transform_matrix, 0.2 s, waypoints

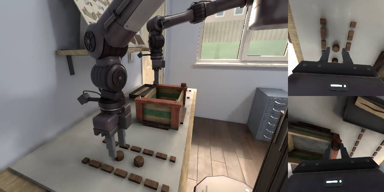R 524 17 141, 0 0 -100, 41 -91 0, 26. L 468 458 51, 0 0 -100, 9 -100 0, 40. Camera 251 702 323, 43 -83 -34, -89 -45 -3
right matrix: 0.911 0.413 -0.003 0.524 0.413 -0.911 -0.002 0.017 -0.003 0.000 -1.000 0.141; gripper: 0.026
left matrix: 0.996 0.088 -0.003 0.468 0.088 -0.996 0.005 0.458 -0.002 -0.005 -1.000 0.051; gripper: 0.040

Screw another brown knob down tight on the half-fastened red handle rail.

right matrix: 0.966 0.257 -0.001 0.524 0.257 -0.966 0.001 0.018 -0.001 -0.001 -1.000 0.139; gripper: 0.000
left matrix: 0.997 0.079 -0.003 0.468 0.079 -0.997 0.003 0.458 -0.003 -0.003 -1.000 0.051
